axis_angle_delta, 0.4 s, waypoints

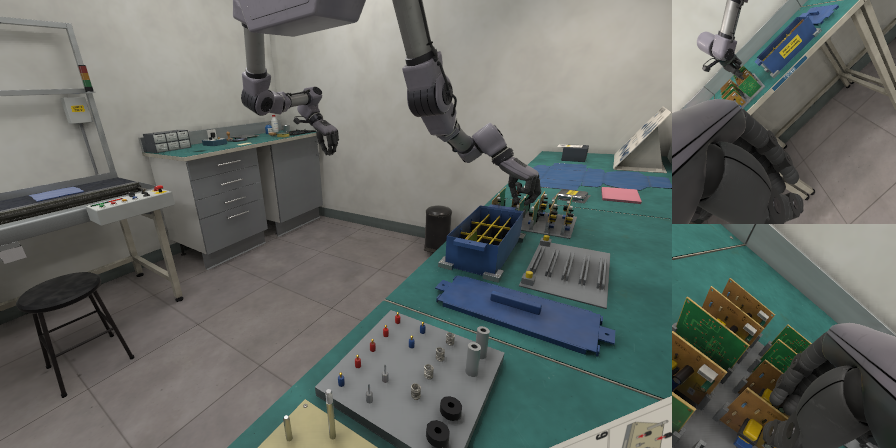R 463 -435 84, 0 -5 -100, 10 -99 5, 14, tips 15 32 125, 22 61 126, 5 61 126, -11 40 66, -27 38 59. L 408 324 196, 5 -9 -99, 10 99 -9, 8, tips 15 -35 124, 21 -58 125, 5 -58 125, -11 -40 66, -27 -38 59. Base. Camera -670 -659 427, 69 62 -36, 65 -76 -6

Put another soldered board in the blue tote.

right position: 0.0 0.0 -0.1; rotation: -0.15 -0.99 -0.06 0.2; gripper: 0.7; thumb: 0.0 0.5 0.0; index: -0.1 -0.4 0.0; middle: 0.0 -0.4 0.0; ring: 0.0 0.0 -0.1; little: 0.0 0.0 0.0
left position: 0.0 0.0 0.0; gripper: 0.8; thumb: 0.0 0.0 0.0; index: 0.0 0.0 0.0; middle: 0.0 0.0 0.0; ring: 0.0 0.0 0.0; little: -0.1 0.0 0.0
base: 0.0 0.0 0.0
